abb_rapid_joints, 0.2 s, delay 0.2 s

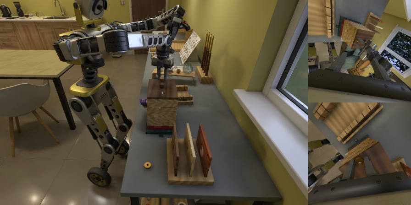R joints 104 12 -103 86 -76 81 168, 449 -3 244, 0 1 -100, 99 -12 0, 27. L joints 93 55 -71 91 -50 82 61, 456 154 409, -3 -74 -68, 33 -64 69, 75. Torso joints 435. Base. Camera 662 -854 653, -24 80 -55, 96 29 0
T_ROB_R: MoveAbsJ [103.7,12.4,-103.3,86.1,-75.6,80.5,167.8], vmax, fine, tool0;
T_ROB_R: g_MoveTo 27.0;
T_ROB_L: MoveAbsJ [92.6,54.6,-70.6,91.1,-50.2,81.7,60.7], vmax, fine, tool0;
T_ROB_L: g_MoveTo 75.4;
Set_torso [434.9];
Set_base [0.0,0.0,0.0];

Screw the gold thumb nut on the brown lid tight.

T_ROB_R: MoveAbsJ [103.5,12.2,-103.1,85.8,-75.4,81.0,165.0], vmax, fine, tool0;
T_ROB_R: g_MoveTo 40.0;
Set_base [-0.1,0.1,0.0];
